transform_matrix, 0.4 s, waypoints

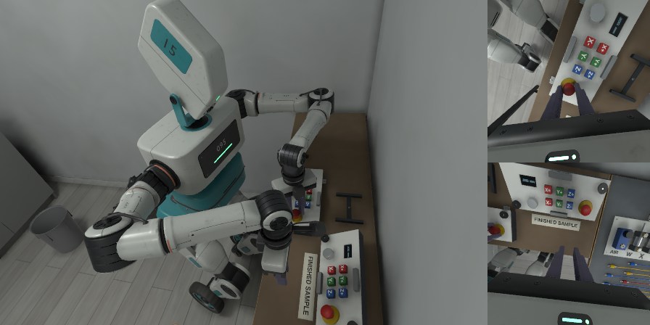R 468 -230 169, 0 0 -100, 32 -95 0, 23. L 379 29 61, 0 0 -100, 65 76 0, 30. Base. Camera 664 -516 868, -48 57 -67, 84 53 -16
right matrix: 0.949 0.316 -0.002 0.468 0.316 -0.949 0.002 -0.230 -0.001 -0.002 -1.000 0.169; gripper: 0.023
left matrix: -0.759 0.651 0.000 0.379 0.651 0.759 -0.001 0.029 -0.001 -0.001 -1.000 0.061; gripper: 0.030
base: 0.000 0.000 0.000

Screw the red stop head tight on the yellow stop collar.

right matrix: 0.949 0.316 -0.002 0.468 0.316 -0.949 0.001 -0.230 -0.002 -0.001 -1.000 0.169
left matrix: 0.092 0.996 -0.001 0.379 0.996 -0.092 -0.001 0.029 -0.001 -0.001 -1.000 0.061; gripper: 0.020
